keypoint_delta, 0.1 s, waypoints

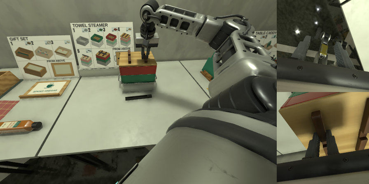R 38 241 525, -3 96 26, -100 -1 -9, 16. L -390 224 -29, 0 100 0, 60 0 80, 55. Base. Head -40 46. Camera 456, 0 72 70, 100 0 0

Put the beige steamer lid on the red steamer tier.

R500501500486501497517501500 L500500499500501501501501500 B500500500 E503500
